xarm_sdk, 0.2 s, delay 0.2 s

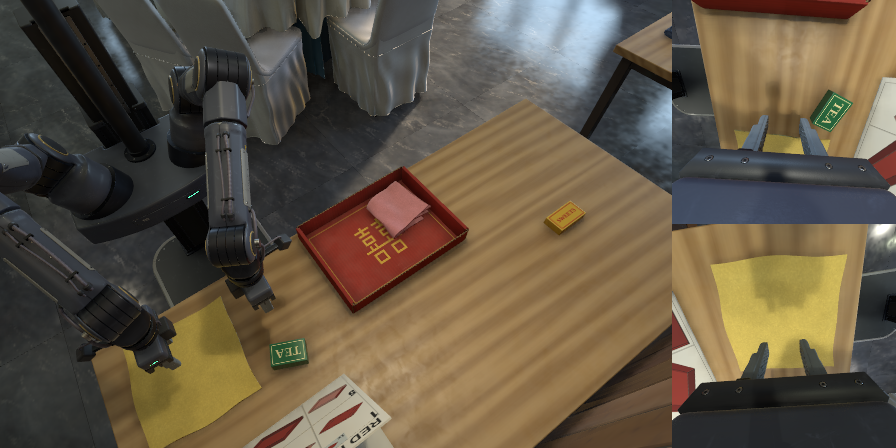R 579 -146 897, 0 0 -100, -100 6 0, 44. L 588 67 899, 0 0 -100, 100 -5 0, 44. Base. Camera 1005 53 1706, -49 26 -83, 56 82 -8
right.set_servo_cartesian([579.0, -145.8, 896.6, 179.8, 0.3, -93.2])
right.set_gripper_position(340)
left.set_servo_cartesian([587.5, 66.8, 898.9, -179.7, -0.2, 87.2])
left.set_gripper_position(340)
base.move(0.0, 0.0, 0.0)

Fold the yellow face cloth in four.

right.set_servo_cartesian([578.9, -145.0, 896.8, 179.8, 0.2, -93.2])
left.set_servo_cartesian([587.5, 67.7, 898.8, -179.7, -0.1, 87.2])
base.move(0.0, -67.5, 0.0)
